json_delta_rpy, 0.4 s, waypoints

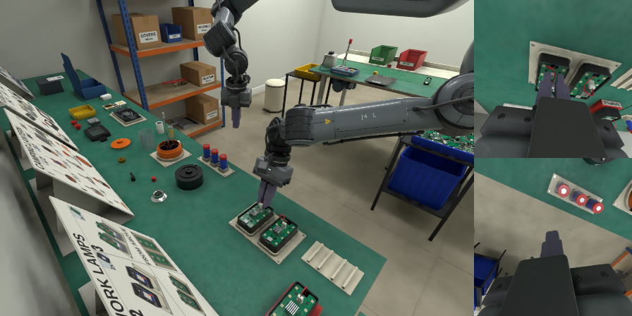R 294 -289 171, 1 0 -100, 58 -81 0, 0. L 418 -36 62, 31 3 -95, -8 100 0, 10. Base. Camera 825 291 575, -56 -60 -57, -73 68 0

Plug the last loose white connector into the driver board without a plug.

{"right": {"position": {"x": -0.2, "y": -0.3, "z": 0.1}}, "left": {"position": {"x": 0.6, "y": -1.8, "z": -4.8}, "rotation": {"roll": 0.0, "pitch": -2.8, "yaw": -3.9}, "grip": 0.06}, "base": {"forward": -0.1, "left": 0.1, "turn_left": 0.0}}
